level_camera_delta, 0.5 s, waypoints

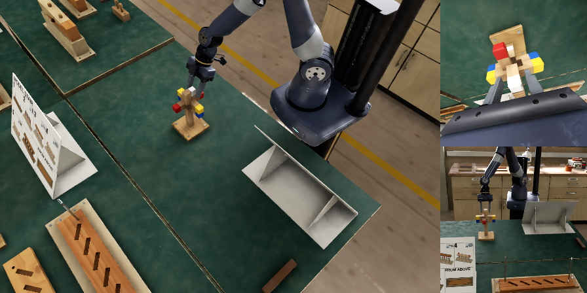R -108 916 888, -32 90 -28, 66 0 -75, 48. Base. Camera 1902, 0 83 56, 100 0 0

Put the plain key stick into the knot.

R525471507500500500500 B500500500
